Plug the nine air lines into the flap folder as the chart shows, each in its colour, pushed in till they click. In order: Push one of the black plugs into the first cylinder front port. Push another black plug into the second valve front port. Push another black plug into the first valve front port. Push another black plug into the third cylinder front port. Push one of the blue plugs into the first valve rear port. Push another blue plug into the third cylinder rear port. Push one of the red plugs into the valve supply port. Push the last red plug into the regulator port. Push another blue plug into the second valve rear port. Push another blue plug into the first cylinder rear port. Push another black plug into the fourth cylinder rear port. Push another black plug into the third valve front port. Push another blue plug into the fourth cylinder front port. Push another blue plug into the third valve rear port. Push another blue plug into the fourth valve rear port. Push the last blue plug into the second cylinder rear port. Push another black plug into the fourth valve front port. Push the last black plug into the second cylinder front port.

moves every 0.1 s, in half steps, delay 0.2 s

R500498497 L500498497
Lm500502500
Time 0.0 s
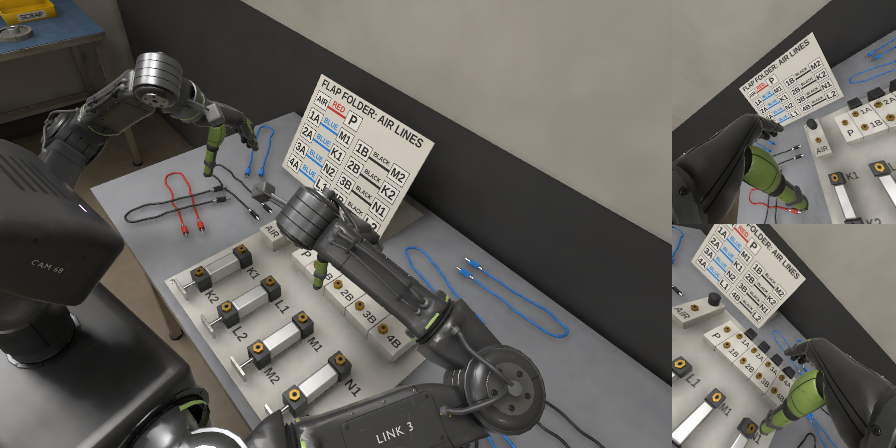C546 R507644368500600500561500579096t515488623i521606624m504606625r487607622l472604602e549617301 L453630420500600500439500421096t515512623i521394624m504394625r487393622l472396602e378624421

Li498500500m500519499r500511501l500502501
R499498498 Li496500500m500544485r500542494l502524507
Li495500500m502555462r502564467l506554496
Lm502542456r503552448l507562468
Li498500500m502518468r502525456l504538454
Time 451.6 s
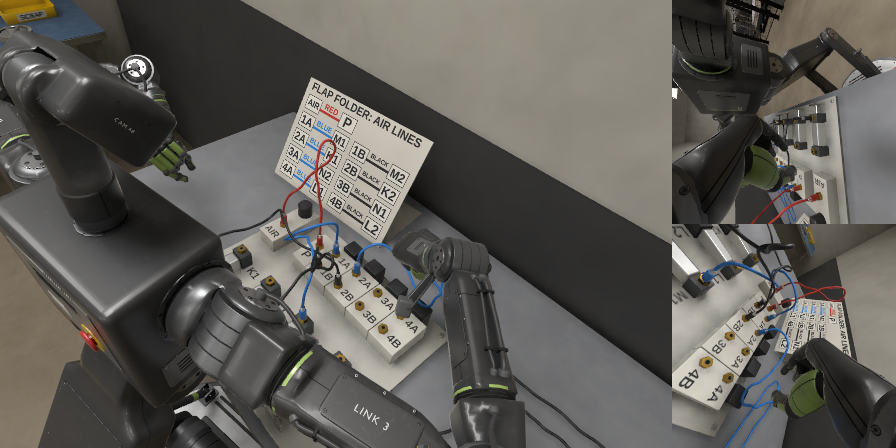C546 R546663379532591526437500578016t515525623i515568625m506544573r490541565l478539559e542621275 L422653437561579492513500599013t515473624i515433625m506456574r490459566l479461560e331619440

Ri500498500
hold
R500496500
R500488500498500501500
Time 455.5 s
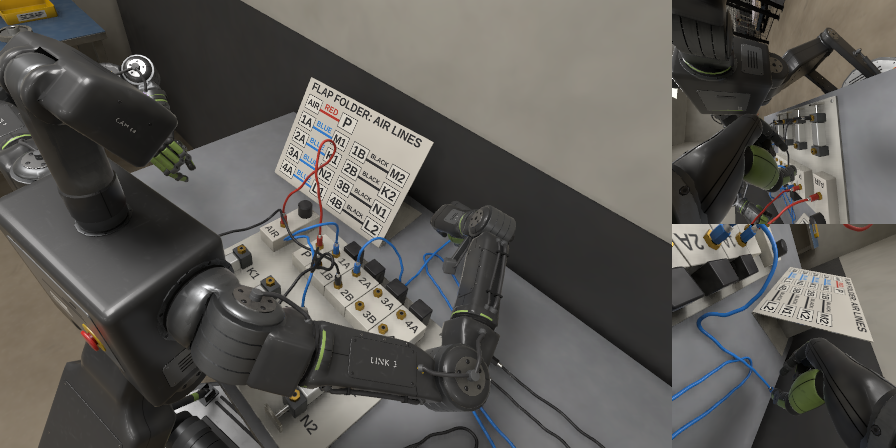C546 R575682421537586535432500573012t515528624i516565625m506544575r490540566l478539559e548650321 L422653437561579492513500599013t515473624i515433625m506456574r490459566l479461560e331619440

R509546535506496495500
R508538519
R509530511
R505516503
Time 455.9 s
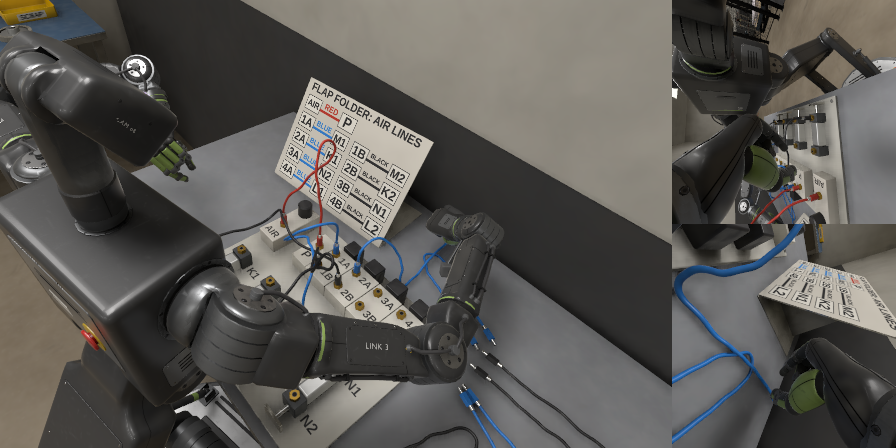C546 R577695433539582541427500569012t515528624i516565625m506544575r490540566l478539559e544655333 L422653437561579492513500599013t515473624i515433625m506456574r490459566l479461560e331619439

hold
R500498497
Re503492500
hold
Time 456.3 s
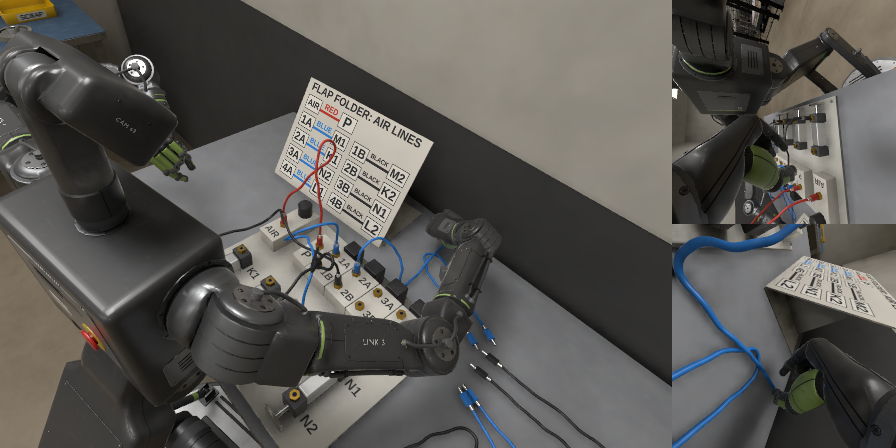C546 R579699435539582542427500569012t515528624i516565625m506544575r490540566l478539559e543657336 L422653437561579492513500599013t515473624i515433625m506456574r490459566l479461560e330619439

hold
R501510504
R502520509
R501520507
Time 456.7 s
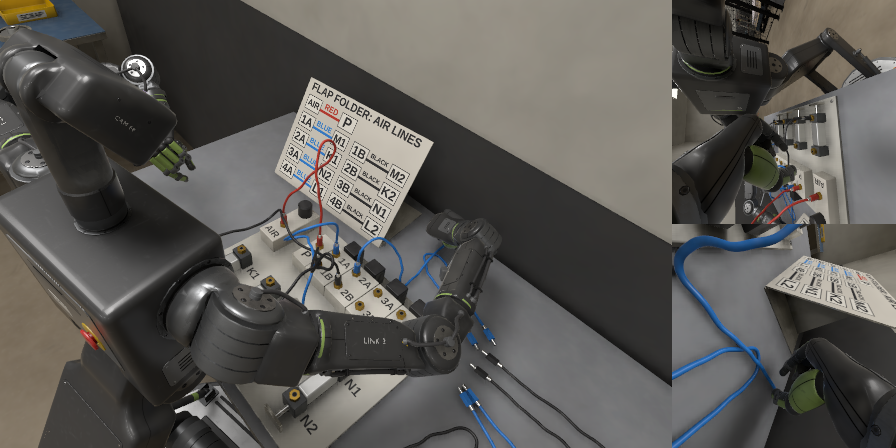C546 R579699435539582542427500569012t515528624i516565625m506544575r490540566l478539559e543656335 L422653437561579492513500599013t515473624i515433625m506456574r490459566l479461560e330619439

R501514502
R502510499
R500506497
R499502498
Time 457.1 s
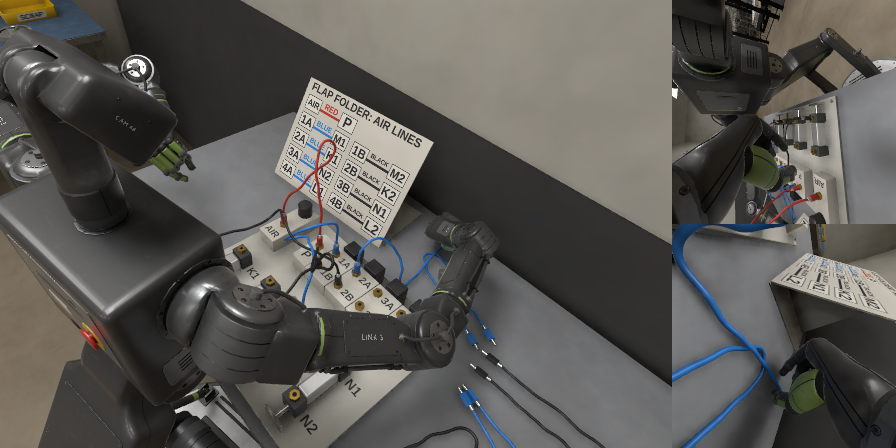C546 R579703437539582542427500569012t515528624i516565625m506544575r490540566l478539559e541657338 L422653437561579492513500599013t515473624i515433625m506456574r490459566l479461560e330619439

hold
hold
Rt500504500i500495500
hold
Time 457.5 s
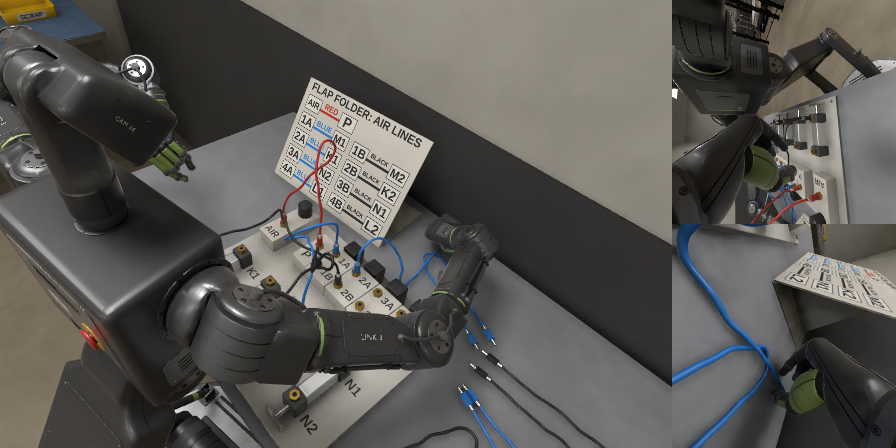C546 R579705437539582542427500569012t515528624i516565625m506544575r490540566l478539559e541657339 L422653437561579492513500599013t515473624i515433625m506456574r490459566l479461560e330619439

Rt500504500i500495500
Rt500504500i501495500
Rt500504500i501495500
Rt500504500i501495500
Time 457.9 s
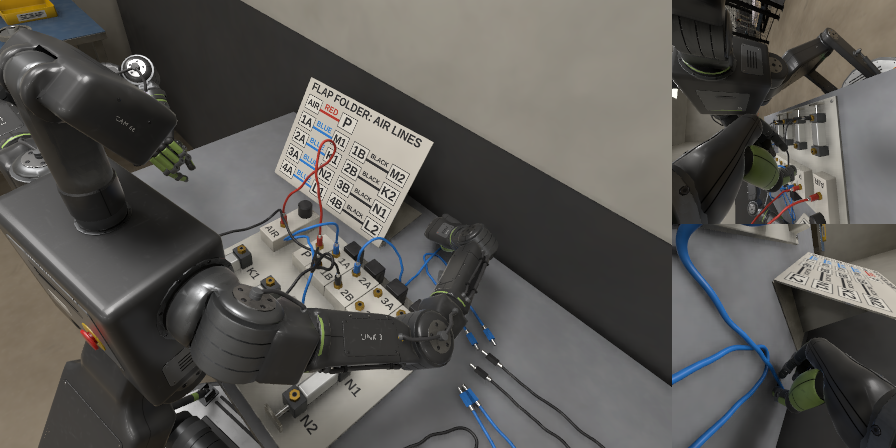C546 R579705437539582542427500569005t515532624i516560626m506544575r490540566l478539559e541657339 L422653437561579492513500599013t515473624i515433625m506456574r490459566l479461560e330619439

Rt500504500i500495500
Rt500504500i500495500
Rt499504500i500494499
Rt500506500i501493499
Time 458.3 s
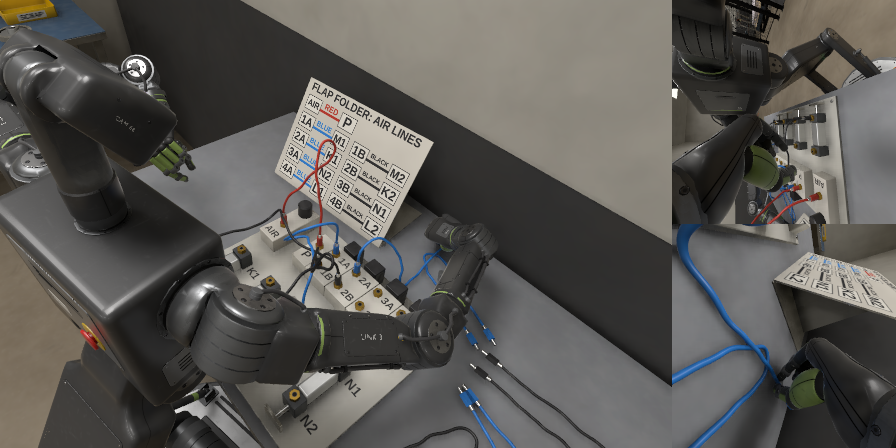C546 R579705437539582542427500569000t515536625i516555626m506544575r490540566l478539559e541657339 L422653437561579492513500599013t515473624i515433625m506456574r490459566l479461560e330619439

Rt500507499i501494498
Rt500507499i501497499
Rt501516495i503486495m500500498r500500499l500500499
Rt503528488i505474488m500500497r500500497l501500497
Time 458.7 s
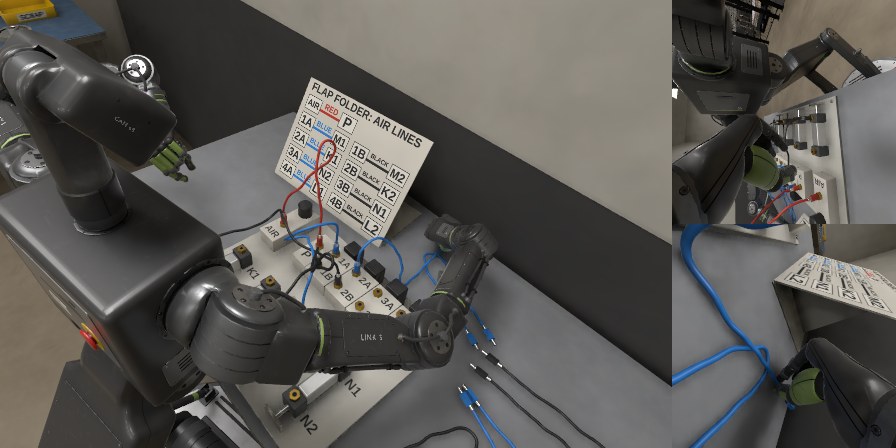C546 R579705436539582542427500569000t515536626i517552626m506544575r490540566l478539559e541657339 L422653437561579492513500599013t515473624i515433625m506456574r490459566l479461560e330619439

Rt503537481i506465480m500500497
Rm500500497r500500497l501501497
Rt504537482m500500497r500500497l501501497
R502496499m500500497
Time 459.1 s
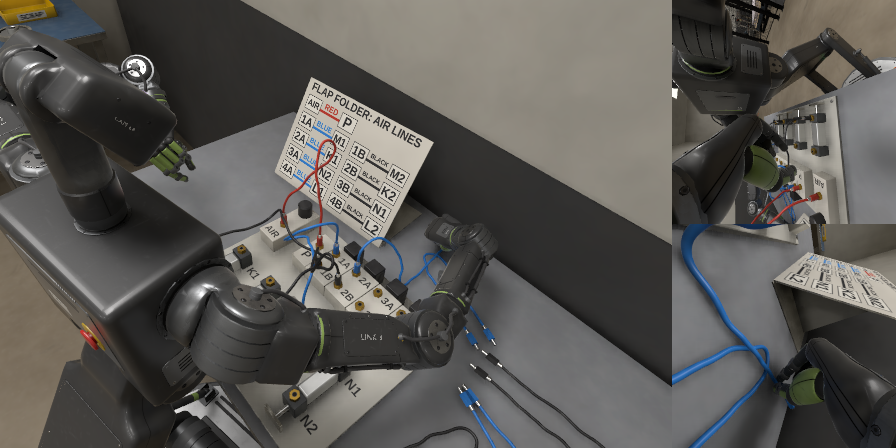C546 R579705437539582542427500569000t516537625i517552626m506544572r490540563l479539557e541657339 L422653437561579492513500599013t515473624i515433625m506456574r490459566l479461560e331619439

R500488497m500500497r500500497l500500498
R498476494m500500497r500501497l500500498
R495464488m500500497l500500498
R493456482m500500497r500501498l500501498
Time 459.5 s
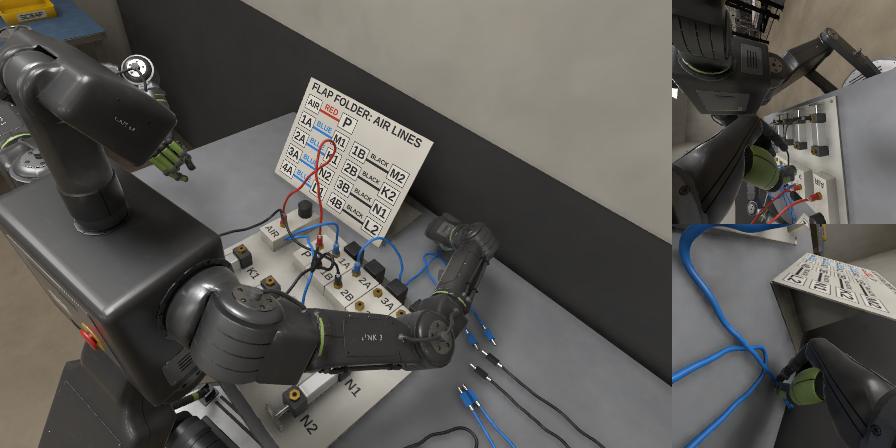C546 R579703436539582542427500569000t516537625i517552626m506544568r490540560l479540554e541657338 L422653437561579492513500599013t515473624i515433625m506456574r490459566l479461560e330619439

R489448478m500500497r500501498
R488448476m500501498
R493466482m500501498r500501499l500501499
Rr500501499
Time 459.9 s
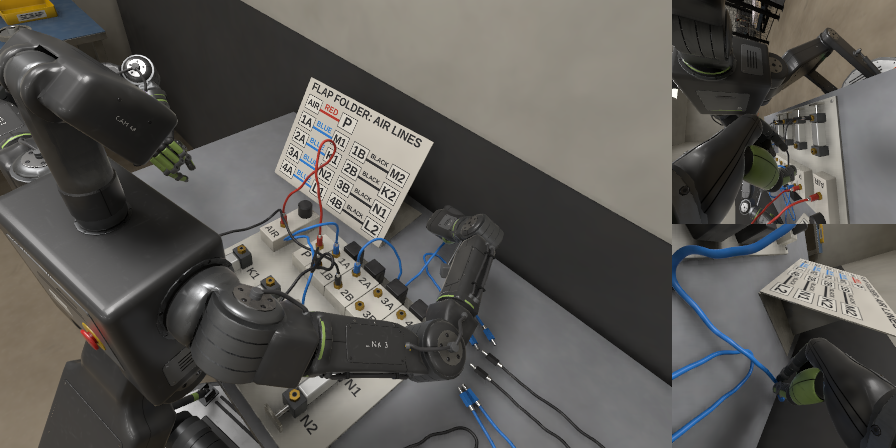C546 R578693433540582542428500569000t515537625i517552626m506544564r490541557l479541552e544655333 L422653437561579492513500599013t515473624i515433625m506456574r490459566l479461560e330619439

hold
Rr499501499
hold
hold
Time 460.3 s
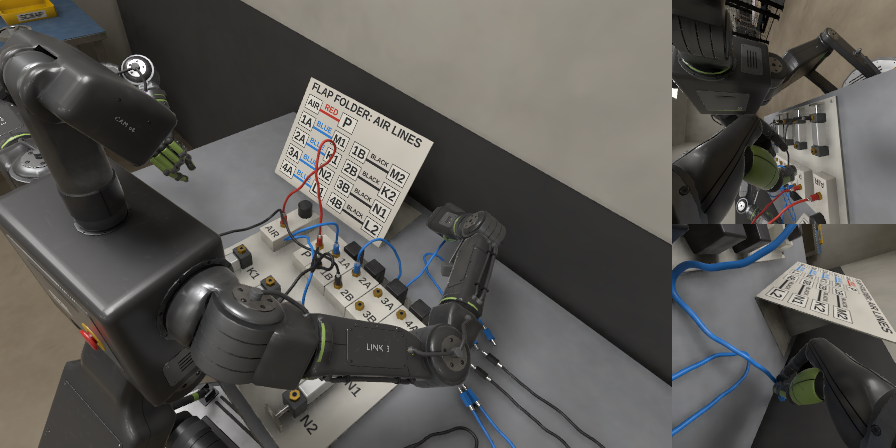C546 R577691432539582542427500569000t515537625i517552626m506545563r490542556l478542551e545654330 L422653437561579492513500599013t515473624i515433625m506456574r490459566l479461560e330619439

R498460476501502507500
R497426453503506513500
R496412443506506516500
R492416444506504519500e517470449
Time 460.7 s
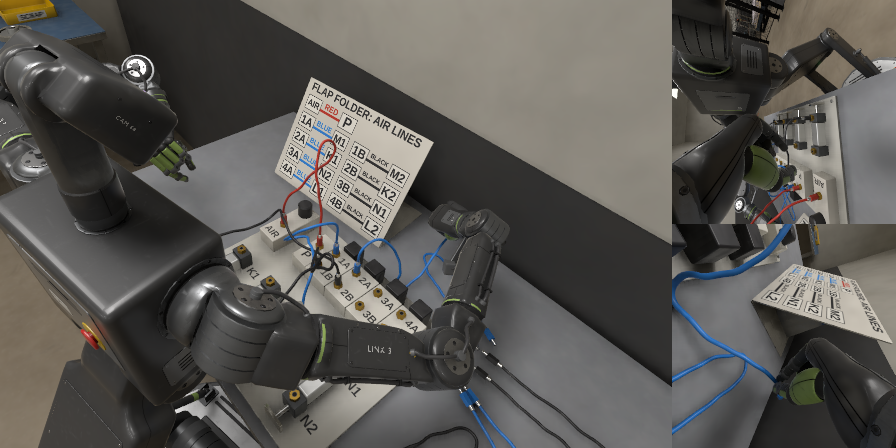C546 R577685429537583542428497570000t515537625i517552626m506545563r490543556l478542551e546653328 L422653437561579492513500599013t515473624i515433625m506456574r490459566l479461560e330619439

R487414448504504520500
R480416449501504520500
R474416451501504520500
R469418455501504520500
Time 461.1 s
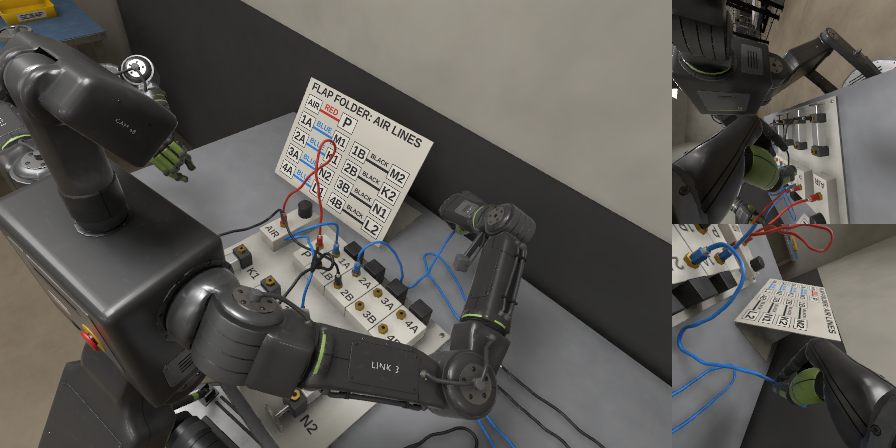C546 R574667417527586544432485572000t515537625i517552626m506545563r490543556l478542551e549647316 L422653437561579492513500599013t515473624i515433625m506456574r490459566l479461560e330619439

R464422457500504521500
R456424461500504521500
R447428466500502521500
R439430468498502523500
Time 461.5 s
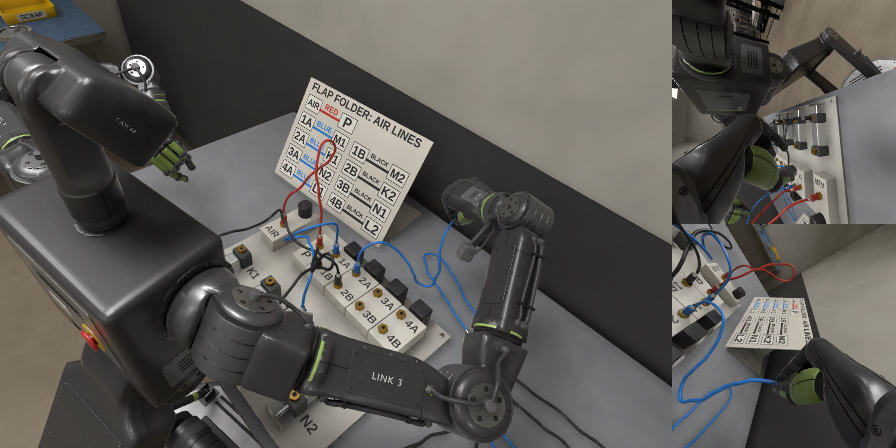C546 R567650407515589543438475574000t515538625i517552626m506545563r490543556l478542551e550641308 L422653437561579492513500599013t515473624i515433625m506456574r490459566l479461560e331619440

R433436471497502524500
R428440472495502522500e502476477
R422446477495500522500
R419452480495500522500
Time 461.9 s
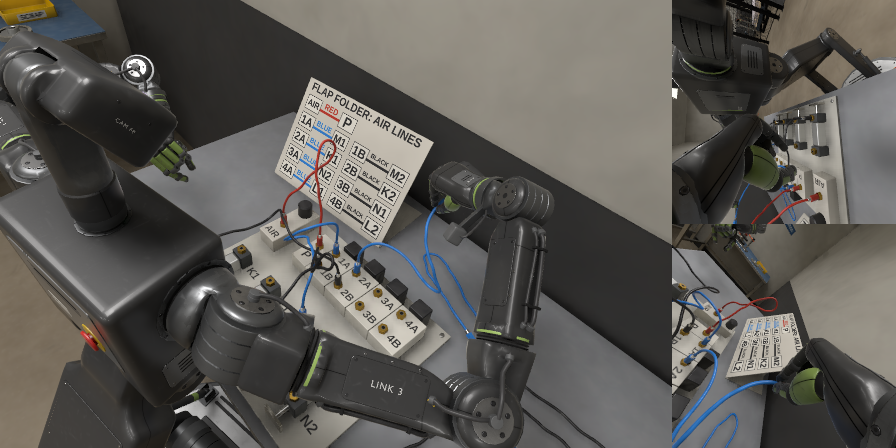C546 R553636401501591542444466576000t515538625i517552626m506545563r490543556l478542551e551637302 L422653437561579492513500599013t515473624i515433625m506456574r490459566l479461560e331619440

R418458484495502522500
R415466486494502524500
R410474487491500523500
R409480489490500525500
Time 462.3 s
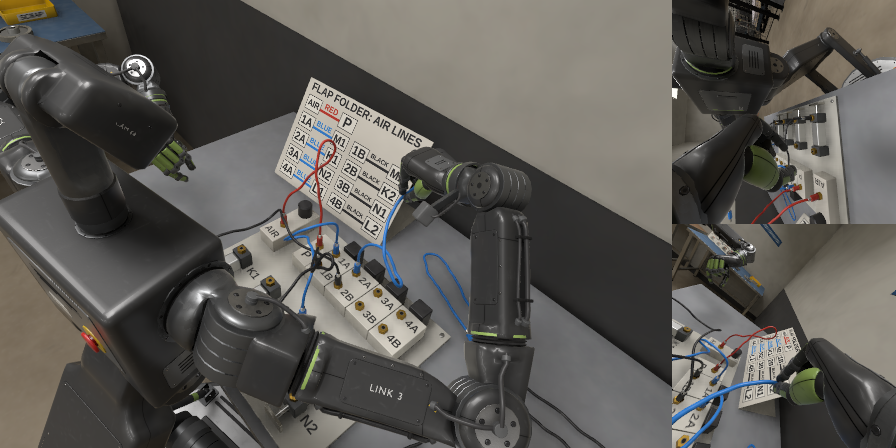C546 R534626397487591538452460578000t515537625i517552626m506545563r490543556l478542551e551633299 L422653437561579492513500599013t515473624i515433625m506456574r490459566l479461560e331620440

R405488494490500525500
R404494498488500523500 L500500497500502500500t500501500i500499500
R403500504487500525500e504498526 L509506498497514497500
R406506510487502525500 L517514498496528493500t500502500i500498500
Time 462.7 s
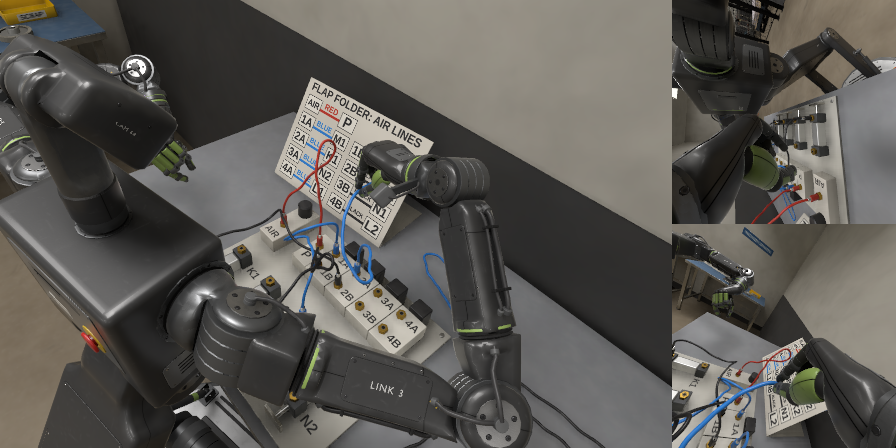C546 R513623395471590531459459581000t515537625i517552626m506545563r490543556l478542551e551632300 L422653437561579492513500599013t515473624i515433625m506456574r490459566l479461560e331620440

R409512517485502523500 L523520499495534491500
R410516522485500523500 L524522498493534492500t501503500i500498500
R412518526484500521500 L523518496495534491500
R413522530483502520500 L522516495495534491500t501503500i500497500
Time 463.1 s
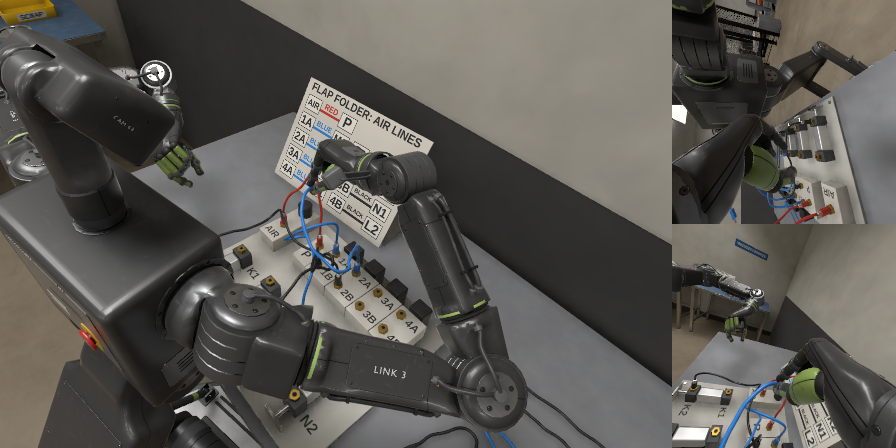C546 R492625397455587521467462586000t515537625i517552626m506545563r490543556l478542551e552632308 L426657436561575477533502594016t514475624i515432625m506456574r490459566l479461560e337620445

R416524535483502520500 L520518496495534491500t500502500i500498500
R422526541483502520500 L521518497496534493500t500502500i500497500
R424530547483502520500e484518582 L523518496496534493500
R427536547483504520500 L525518495495534491500t500502500i500498500
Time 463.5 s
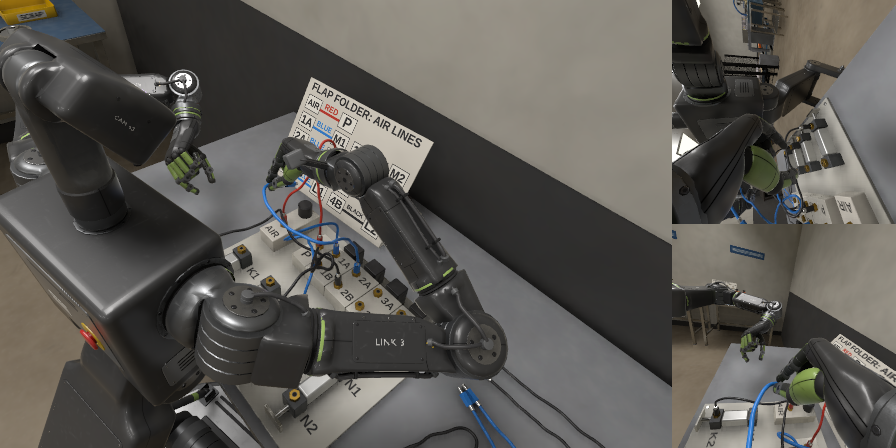C546 R473630405442581510472469591000t515537625i517552626m506545563r490543556l478542551e552636325 L431661435558570458556503583020t515477624i515429625m506456574r490459566l479461560e348622453

R434546546480504520500 L526518493495534491500
R441556545477504520500t505533483i507468481 L526516493496532493500t500502500i500498500
R456570535474504519500 L525516492498528494500
R473578523474504519500 L522516489498522494500
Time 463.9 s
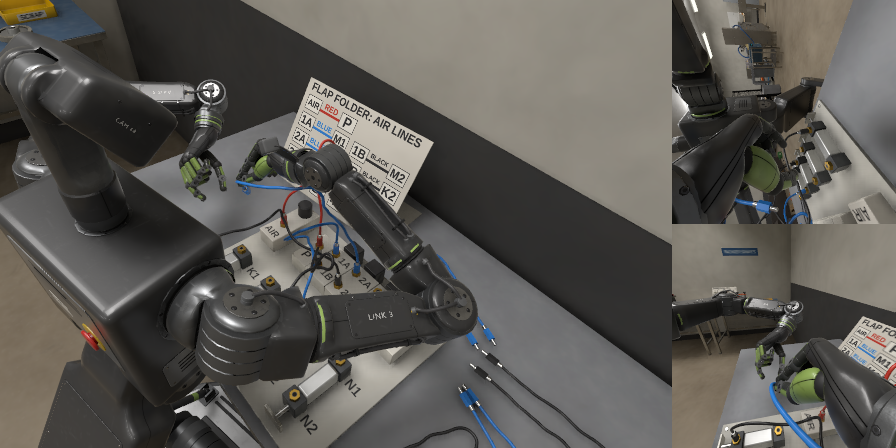C546 R457639415431572499478480595000t515540625i517550625m506545563r490543556l478542551e547641342 L436665434549564441576502565023t515479624i515427625m506456574r490459566l479461560e361627459

R488564510483504514500 L520514483497512497500
R496542501489504509500 L516510479500504500500
R500532497491502505500 L515508477
R503532497491502505500 L514508480
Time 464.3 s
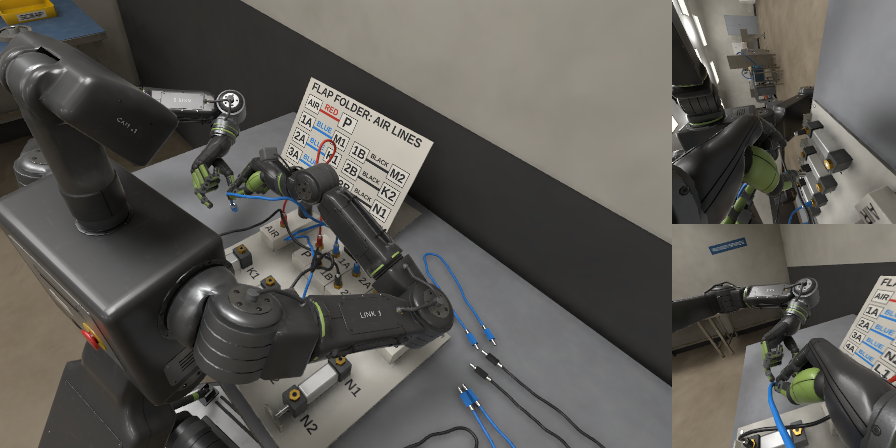C546 R451653420422562490482493598000t514540625i517550625m506545563r490543556l478542551e541652347 L441669431542562434584501554024t515480624i515425625m506456574r490459566l479461560e371630461

R504532499491502505500 L509504489
R503528497493502504500
R500516497495502504500 L500498497
hold
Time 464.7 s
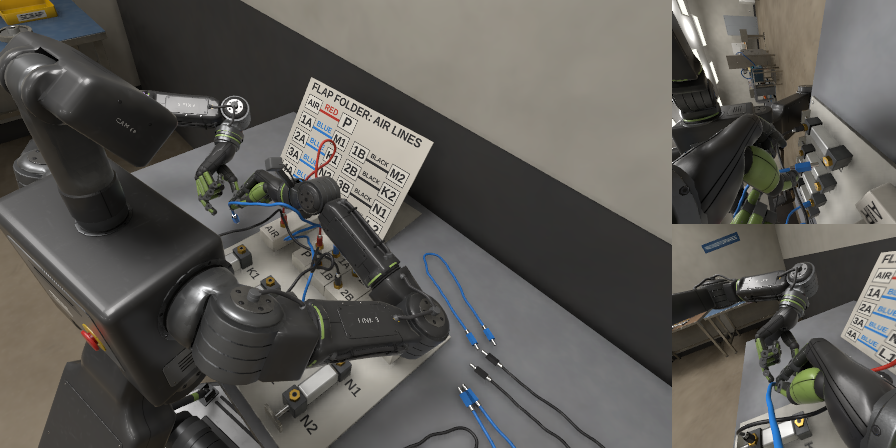C546 R451660420420558487483499599000t514540625i517550625m506545563r490543556l478542551e540656345 L443670428542562434584500554024t515480624i515425625m506456574r490459566l479461560e373631461

hold
hold
hold
hold
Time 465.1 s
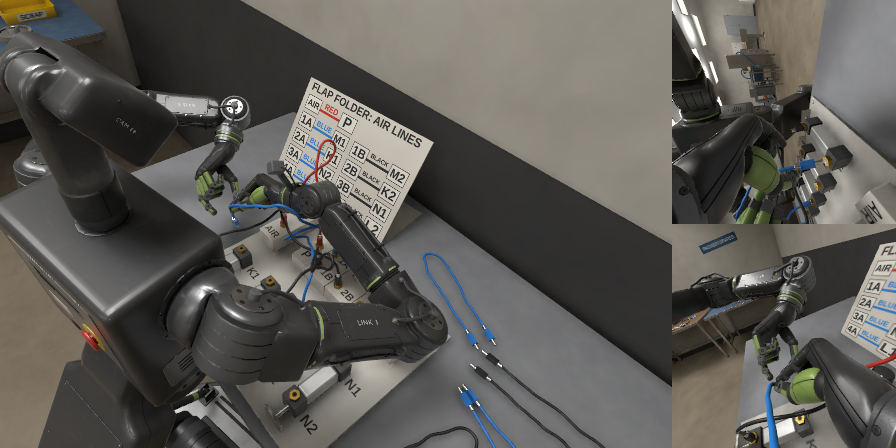C546 R451662420419557487484500599000t514540625i517550625m506545563r490543556l478542551e540657344 L443670428542562434584500554024t515480624i515425625m506456574r490459566l479461560e373631461

R502498496
hold
hold
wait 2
L500502494510492497500t500499500
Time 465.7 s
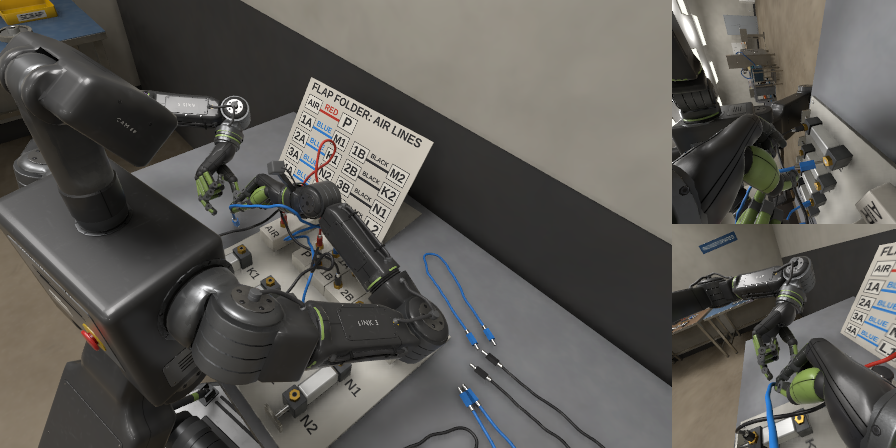C546 R452662419419557487484500599000t514540625i517550625m506545563r490543556l478542551e540657344 L443670428542562434584500554024t515480624i515425625m506456574r490459566l479461560e373631461

L501504492522484495500
L499502490526480493500t500495499i500505499m500500499r500500499l500500499
L501502489526480493500t500501500i499500500m500501500l500499500
L501504489526482493500t500496500i500504500m500500499l500500499
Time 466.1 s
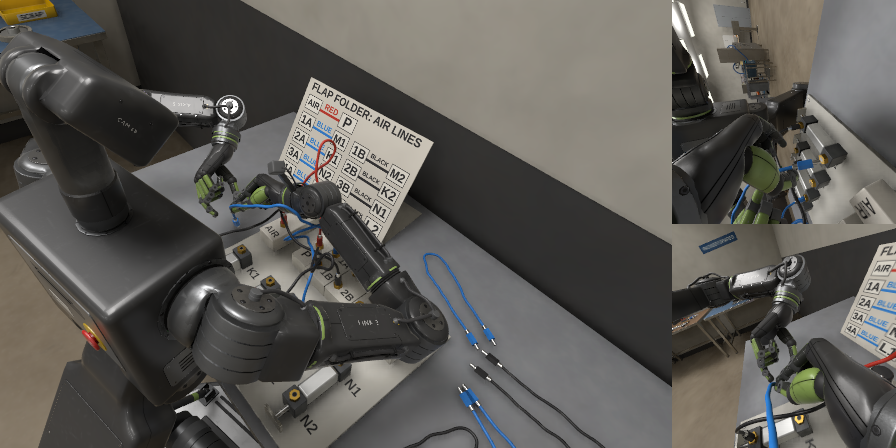C546 R452662420419557487484500599000t514540625i517550625m506545563r490543556l478542551e540657344 L443671428547566442581494559024t515480624i515425625m506456574r490459566l479461560e370630461

R500498497 L501504489523482493500t500502501i500498501m500500501l500500501
L502504487523482493500t500496500i500504500m500500499l500500499
L504506489522484495500t500501500i500501500m500500501l500500501
L506508492513490497500
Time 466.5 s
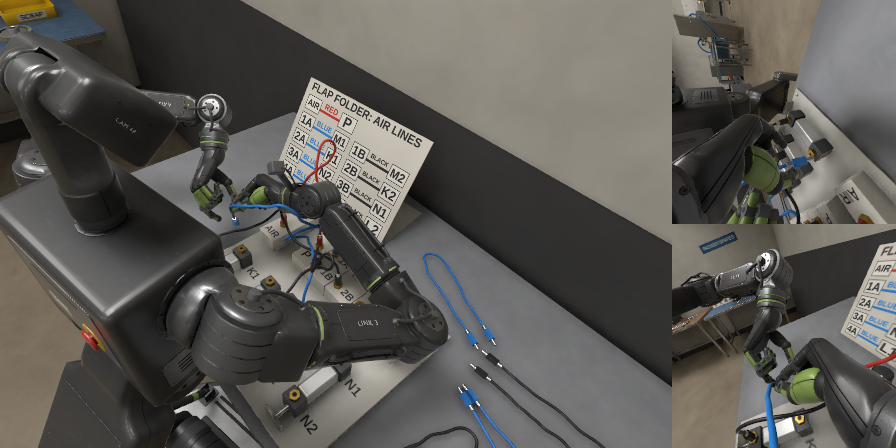C546 R452662419419557487484500599000t514540625i517550625m506545563r490543556l478542551e540657344 L444673427558573462571479567020t515477624i515428625m506457574r490459566l479461559e362627459

L510510494504496499500t500499500i500501500e505494503
L512512492t500499500
L510512494t500499500
hold
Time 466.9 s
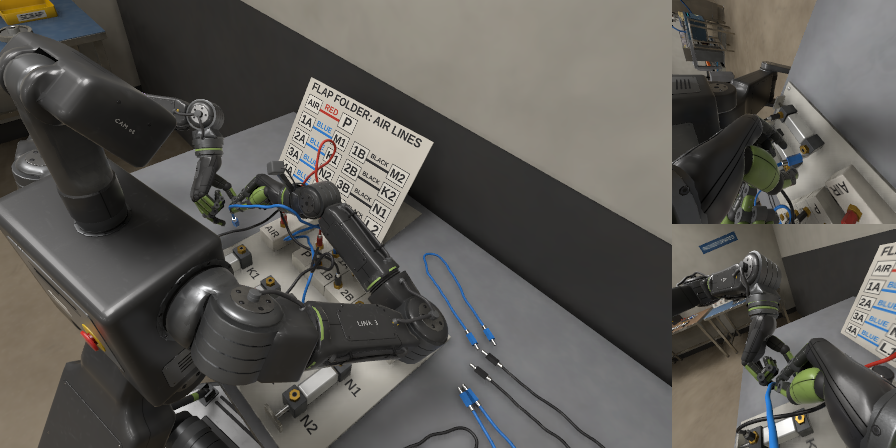C546 R451662419419557487484500599000t514540625i517550625m506545563r490543556l478542551e540658344 L445675426562574475564469570020t515477624i515429625m506457574r490459566l479461560e360626459

L502500496
hold
L500498497
hold
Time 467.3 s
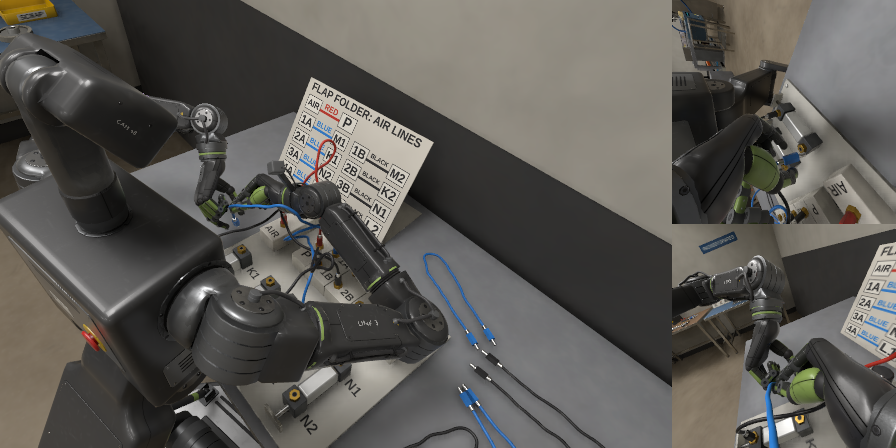C546 R452662419419557487484500599000t514540625i517550625m506545563r490543556l478542551e540658344 L447677425562574475565470570018t515476624i515430625m506457574r490459566l479461560e362626459

hold
L502502496t500498500i500503500l500500499
L506504495t501493499i501508499m500500498r500500499l500500498
L506506495t500496499i500504499m500500499r500501500l500500499
L505506493t500488497i501512497m500500498r500500498l500500498
Lt499502501i499497501m500500501r500500501l500500501
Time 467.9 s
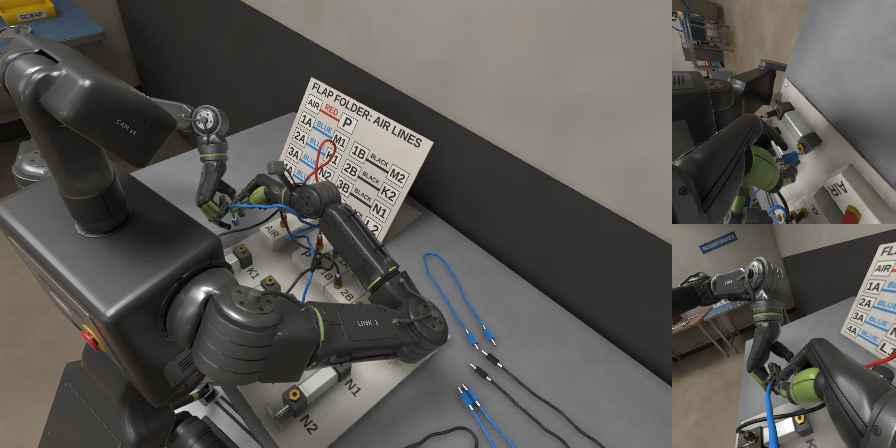C546 R452662419419557487484500599000t514540625i517550625m506545563r490543556l478542551e540658344 L448678425562574475565469570012t516473624i516434625m506457573r490459565l479461559e363627459

Li499496501
Lt500502502i500500502
Lt500497500i500504500
Lt500494500i500505500
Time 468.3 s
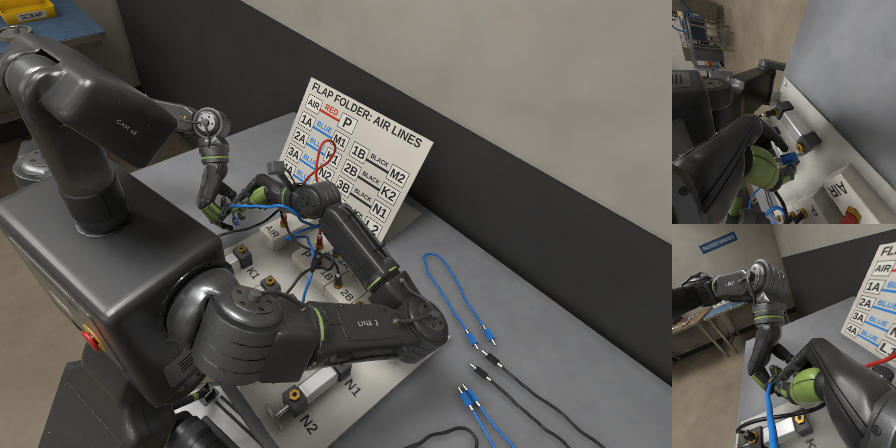C546 R452662419419557487484500599000t514540625i517550625m506545563r490543556l478542551e540658344 L448679424562574475565470570012t515472624i515434625m506457574r490460566l478461559e363627460

Lt500495500i500506500
Lt500496500
Lt500496500i501506500
Lt500493498i501507497
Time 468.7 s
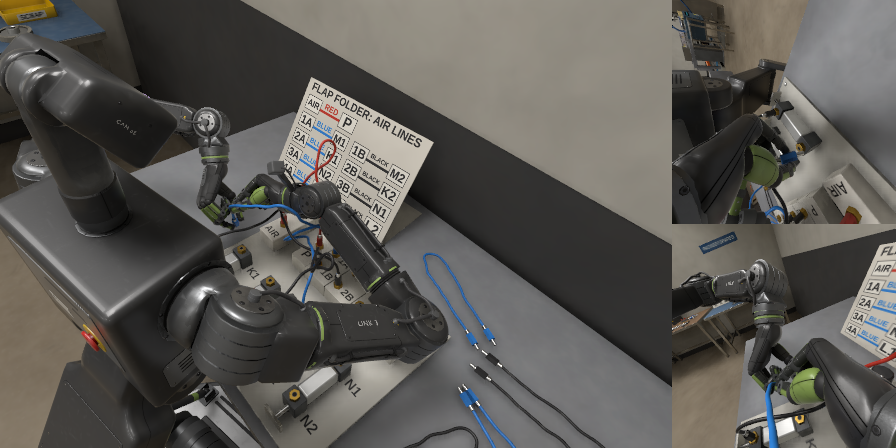C546 R452662419419557487484500599000t514540625i517550625m506545563r490543556l478542551e540658344 L448678424562574475565470570004t515467624i515440626m506457574r490460566l478461560e363627460

Lt502482493i504519492m500500497r500500497l501500498
Lt504471486i506528485
Lt504469485i506530484m500500497r500500497l501500497
Lm500500497r500500497l501500497
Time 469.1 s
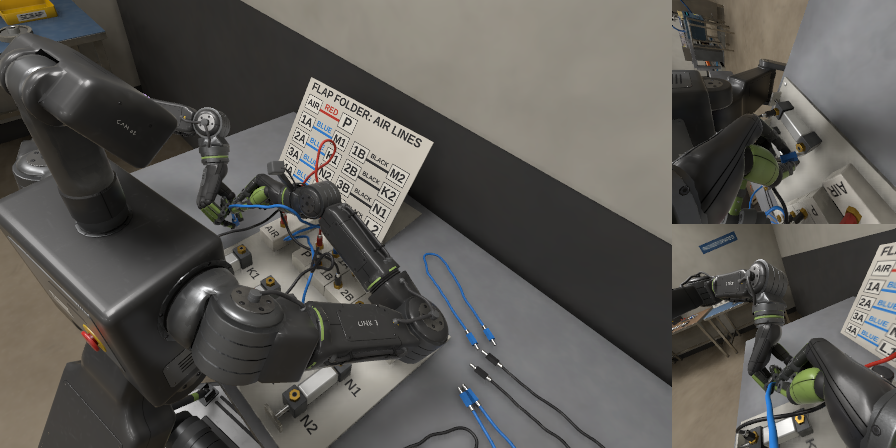C546 R452662419419557487484500599000t514540625i517550625m506545563r490543556l478542551e540658344 L448678424562574475565470570001t515465624i517442626m506457573r490460565l479461559e363627460

Lm500500497r500500497
Lt504470486m500500497r500500497l500500498
Lm500500497r500500497l500500498
hold
Lm500500497r500499497l500499498
hold
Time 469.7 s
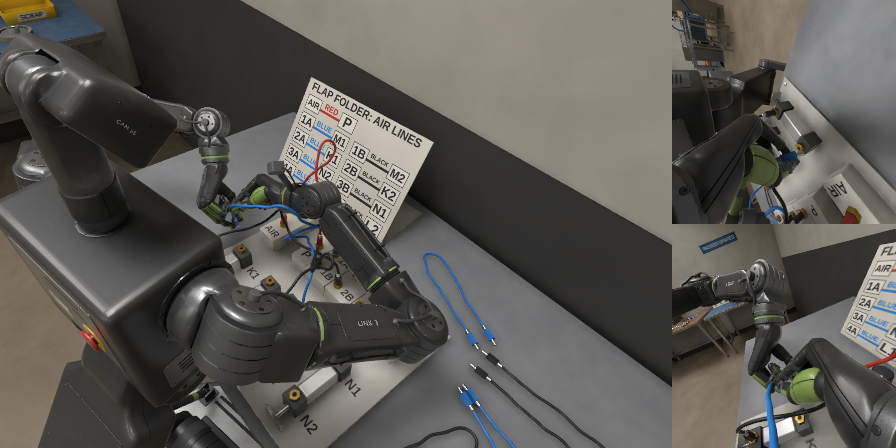C546 R452662419419557487484500599000t514540625i517550625m506545563r490543556l478542551e540658344 L448678424562574475565470570000t515465624i516443625m506456567r490460559l479461554e363627460

Lm500500497l500499498
hold
Lm500499498r499499499l500499499
hold
L500498497
Lr500498499l500499500
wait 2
R499500496 L503500492490504501500
R500502494 L505502485477506501500
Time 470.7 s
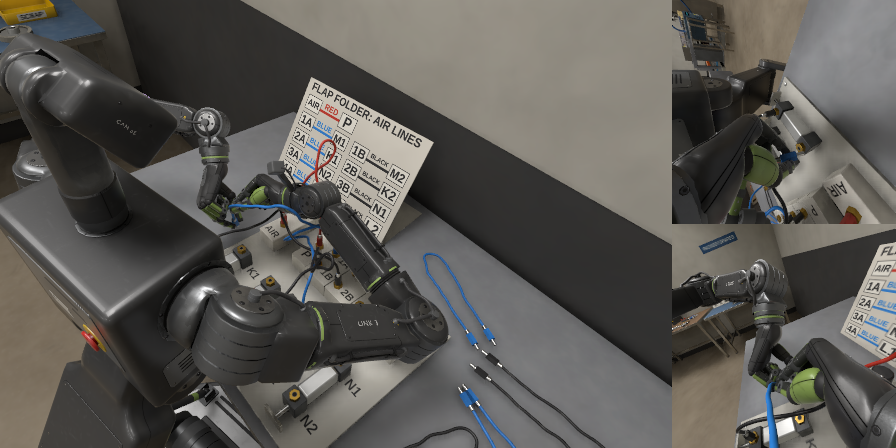C546 R452662419419557487484500599000t514540625i517550625m506545563r490543556l478542551e540658344 L448679424562574475565470570001t515465624i516443625m507455563r490457556l478458551e363627460

R502504493 L507502484473508502500
R502504493 L507502484473508502500
R501504492 L507502484473508502500
R501506492 L507502484473508502500
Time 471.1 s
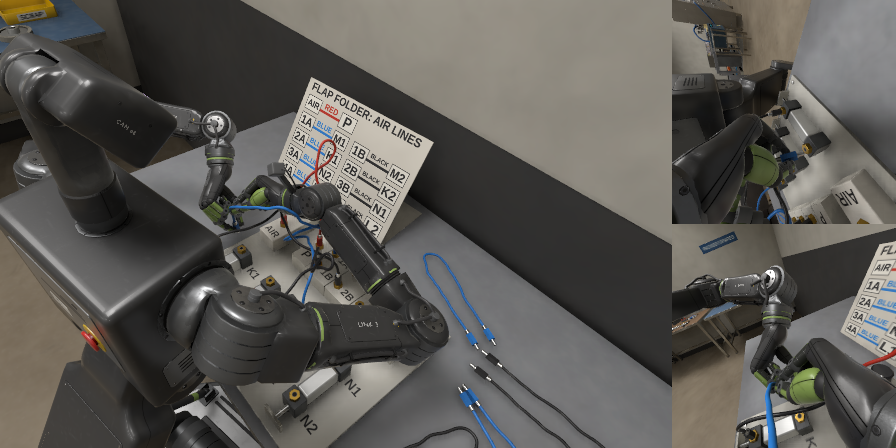C546 R452662419419557487484500599000t514540625i517550625m506545563r490543556l478542551e540658343 L449679421560570460568482571001t516465624i516443625m507455563r490457556l478458551e366630460

R501506492 L507502484474508501500
R499506493 L507504486479506500500
R499506493 L507506489489504502500
R499506493 L506508492t503469486i506531484
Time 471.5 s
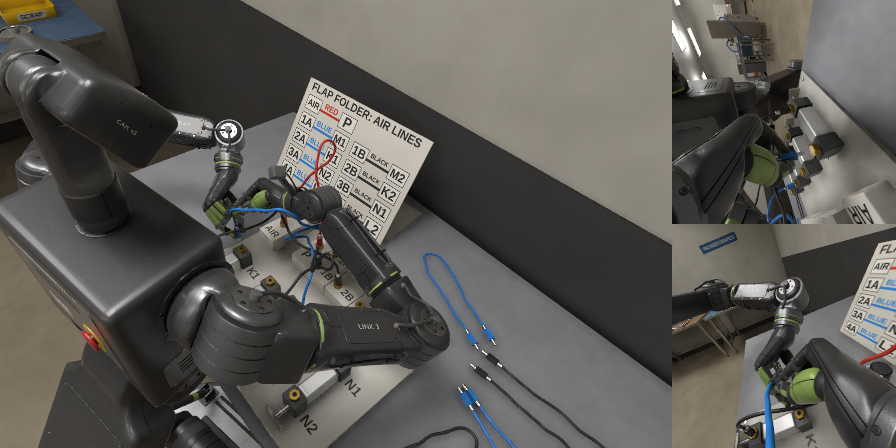C546 R452663418419557487484500599000t514540625i517550625m506545563r490543556l478542551e540658342 L451680418556561444573497569001t516465624i516443625m507455563r490457556l478458551e371635460

L503506495
hold
R496500495
hold
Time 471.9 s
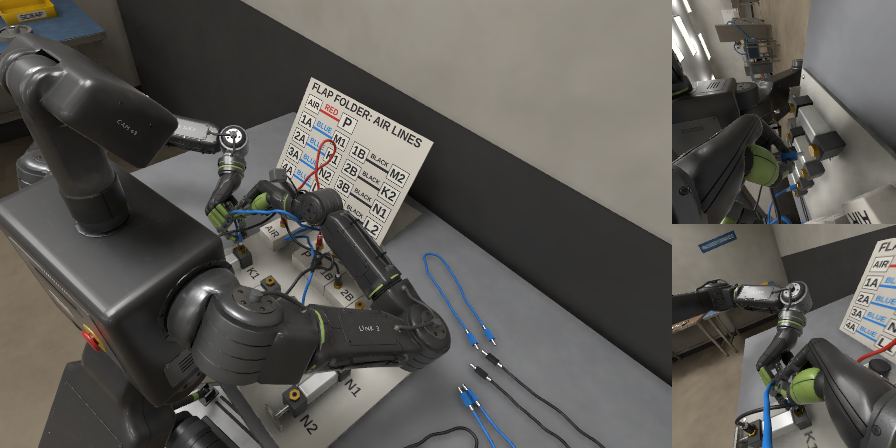C546 R453664417419557487484500599000t514540625i517550625m506545563r490543556l478542551e540659341 L451682417555559441574499568000t515464624i516442625m507455563r490457556l478458551e373637460

hold
L503502497501500504500
L504506499501500507500
L504510499499500508500
L504510499499498508500
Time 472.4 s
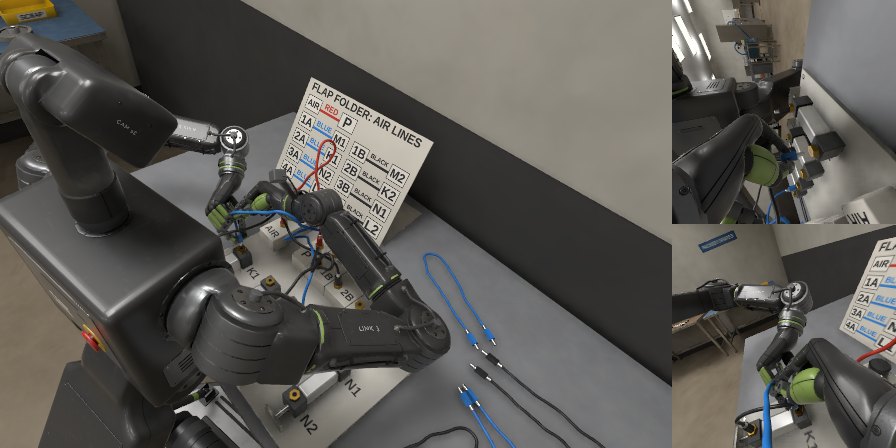C546 R453665417419557487484500599000t514540625i517550625m506545563r490543556l478542551e540659340 L451682416554560441574500568000t515464624i516442626m507455563r490457556l478458551e373637460

L504508499501498507500
hold
hold
L502508499
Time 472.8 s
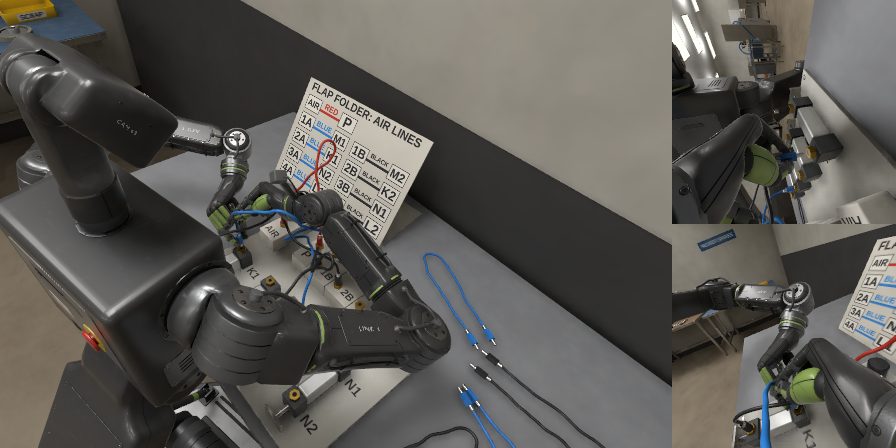C546 R453665417419558487484500599000t514540625i517550625m506545563r490543556l478542551e540659340 L452683416552561440574504568000t514464623i516442626m507455563r490457556l478458552e375638460

L502514499
L502514499
L502514499
L503514497
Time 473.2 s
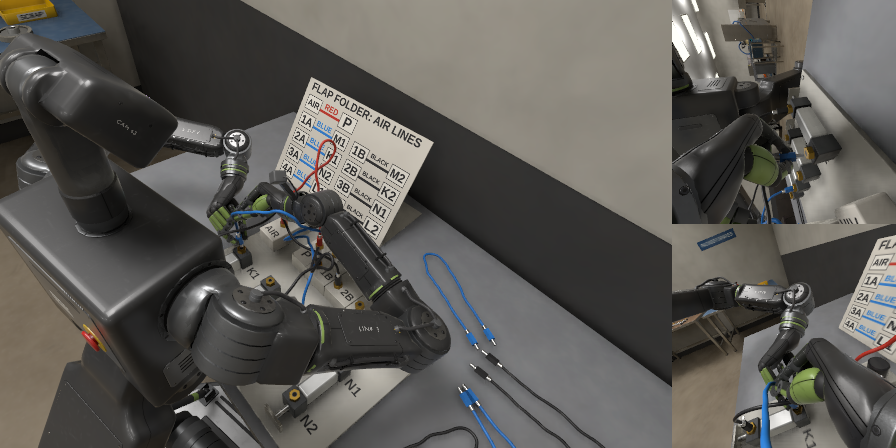C546 R453666417419558487484501599000t514540625i517550625m506545563r490543556l478542551e540659340 L451684417552561440574503568000t512464623i516442626m507455563r490457556l478458552e375638460

L502516496
L500516497
R494486500 L502516499
L502514499
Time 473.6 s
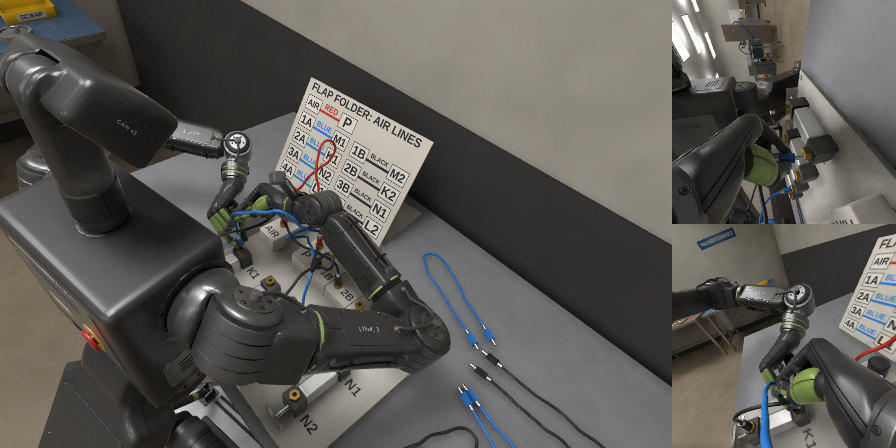C546 R453666417420558486484501599000t514540625i517550625m506545563r490543556l478542551e540659340 L451686416552560440574504568000t510463623i516442626m507455563r490457556l478458551e375639460

hold
hold
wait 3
L500504497
L500498497
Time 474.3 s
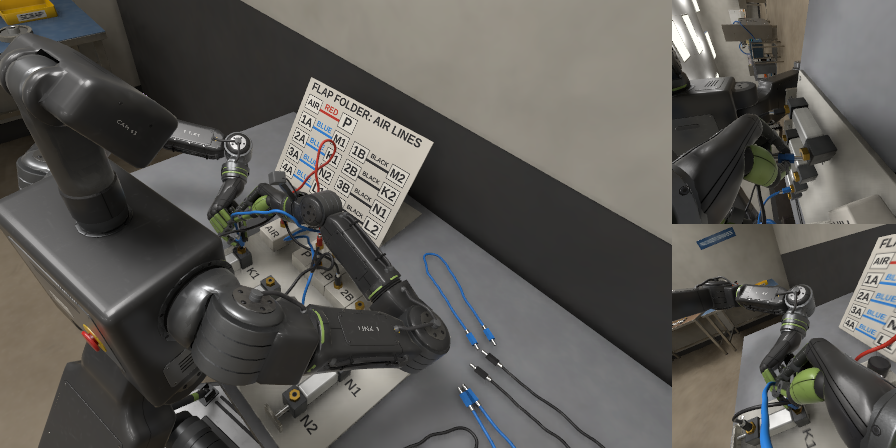C546 R453666417420558486484501599000t514540625i517549625m506545563r490543556l478542551e540659340 L451686417552560440574504568000t509463623i516442626m507455563r490457556l478458552e375639460

Ri507469482 L503496497
Rt505532484 L503496497
Rt504525489i505477488m500500503r500499502l500499501 L502498496
Rt502509496i501495497m500499506r500498506l501498506
